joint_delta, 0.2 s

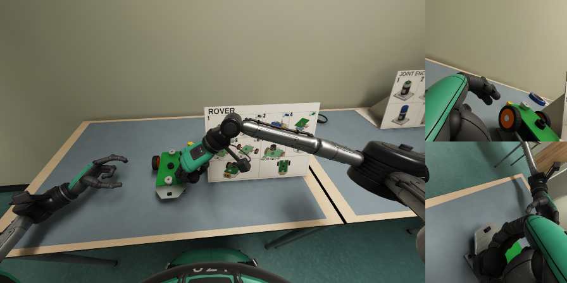R joints 66 34 -76 110 90 -60 -52, 359 52 923, 14 12 -98, -42 90 5, 33, tips 15 23 124, 24 71 125, 6 71 125, -10 40 62, -21 40 56. L joints -24 42 17 95 141 -57 -35, 386 310 908, 13 -96 -26, -96 -6 -27, 71, tips 15 -4 124, 23 -89 125, 7 -90 125, -10 -40 66, -21 -39 60. Torso joints 289. Base. Head -2 42. Camera 117 -3 1343, 68 -2 -73, -3 -100 0

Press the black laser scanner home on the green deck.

R537419507444443527659485t501513497i499494499m500494498r500501499l500500500 L500501501500500500501499t500500500i500500500m500500500r500500500l500500499 B500500500
